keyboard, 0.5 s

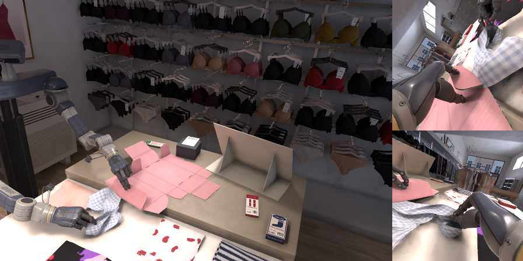R -357 803 841, 60 73 32, 80 -53 -28, 0, tips 13 48 122, 22 40 122, 7 58 130, -10 43 56, -22 42 51. L -280 787 1070, 44 88 -20, -42 40 82, 70, tips 9 -13 127, 23 -93 128, 10 -102 125, -10 -41 62, -22 -40 56. Base. Camera 820, 3 41 91, 100 -7 0

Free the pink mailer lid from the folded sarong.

R> a9 s8 L> z10
